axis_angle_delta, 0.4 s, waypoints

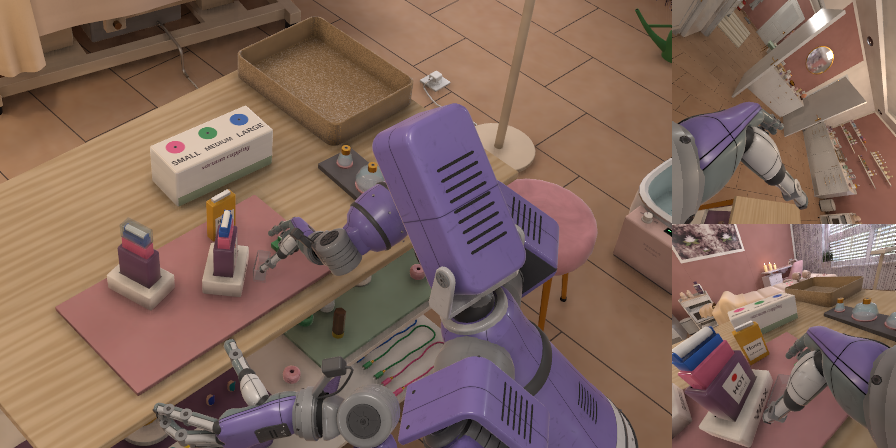R 482 -409 84, 71 4 -71, 6 -100 0, 59, tips 14 -3 125, 15 98 126, 6 44 75, -10 40 66. L 417 310 588, 82 -57 -7, -53 -80 26, 96, tips 15 12 123, 21 -106 124, 4 -106 125, -13 -107 122. Base. Camera 163 1115 1697, 9 -71 -70, -98 -18 6

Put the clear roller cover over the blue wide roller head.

right position: 0.8 0.1 -2.1; rotation: 0.09 0.07 -0.99 0.4; gripper: 5.9; thumb: 0.0 0.1 0.0; index: 0.0 -0.2 0.0; middle: 0.0 0.0 0.0; ring: 0.0 0.0 -0.1
left position: 0.0 0.0 0.0
base: 0.0 0.0 0.0
